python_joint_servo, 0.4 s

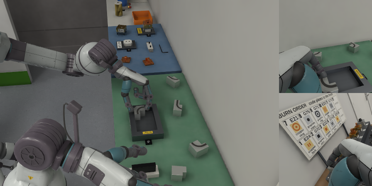R joints 42 40 48 139 28 -99 88, 546 -610 220, 87 9 -49, 11 -99 1, 67, tips 22 -4 153, 22 112 154, 9 54 93. L joints 90 12 -53 115 37 -86 70, 662 -223 51, -9 -48 -87, -97 23 -3, 25, tips 22 -28 153, 23 -90 154, 9 -56 79. Torso joints 280. Camera 392 -910 718, 29 72 -63, 93 -37 0
right.servo_j([0.735, 0.692, 0.832, 2.434, 0.481, -1.726, 1.534])
right.gripper.move(0.067)
right.move_thumb(0.022, -0.004, 0.153)
right.move_index(0.022, 0.112, 0.154)
right.move_middle(0.009, 0.054, 0.093)
left.servo_j([1.567, 0.214, -0.928, 2.012, 0.653, -1.501, 1.229])
left.gripper.move(0.025)
left.move_thumb(0.022, -0.028, 0.153)
left.move_index(0.023, -0.090, 0.154)
left.move_middle(0.009, -0.056, 0.079)
torso.move(0.280)

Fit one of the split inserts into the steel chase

right.servo_j([0.808, 0.852, 0.501, 2.403, 0.337, -1.997, 1.789])
right.gripper.move(0.044)
right.move_thumb(0.022, 0.013, 0.153)
right.move_index(0.022, 0.095, 0.154)
left.servo_j([1.577, 0.211, -0.921, 2.013, 0.661, -1.512, 1.230])
left.gripper.move(0.033)
left.move_thumb(0.022, -0.022, 0.153)
left.move_index(0.022, -0.096, 0.154)
left.move_middle(0.009, -0.056, 0.084)
